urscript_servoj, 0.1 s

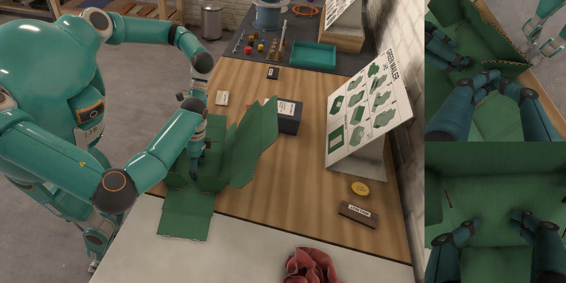R joints 87 34 -65 95 74 -93 -17, 466 -18 19, 1 1 -100, -7 100 1, 50, tips 0 -34 145, 12 33 146, -12 33 147. L joints 62 63 -43 116 93 -72 17, 413 109 56, -8 -52 -85, -76 58 -28, 0, tips 0 2 142, 12 1 145, -12 0 144. Torso joints 433. Base. Camera 631 -620 742, -14 71 -70, 98 20 1
servoj([1.5226, 0.5920, -1.1399, 1.6568, 1.2863, -1.6155, -0.3050]) # right
rq_move(155) # right
set_thumb([0.000, -0.034, 0.145]) # right
set_index([0.012, 0.033, 0.146]) # right
set_middle([-0.012, 0.033, 0.147]) # right
servoj([1.0799, 1.0945, -0.7548, 2.0234, 1.6314, -1.2584, 0.2943]) # left
rq_move(255) # left
set_thumb([0.000, 0.002, 0.142]) # left
set_index([0.012, 0.001, 0.145]) # left
set_middle([-0.012, 0.000, 0.144]) # left
set_torso([0.433])
set_base([0.000, 0.000, 0.0000])

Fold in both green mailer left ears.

servoj([1.5154, 0.5843, -1.1519, 1.6417, 1.2741, -1.6061, -0.3101]) # right
rq_move(142) # right
set_thumb([0.000, -0.034, 0.146]) # right
set_index([0.012, 0.039, 0.148]) # right
set_middle([-0.012, 0.038, 0.148]) # right
servoj([1.0821, 1.0746, -0.7563, 2.0125, 1.6404, -1.2632, 0.1873]) # left
set_thumb([0.000, -0.019, 0.129]) # left
set_index([0.012, 0.017, 0.135]) # left
set_middle([-0.012, 0.018, 0.134]) # left
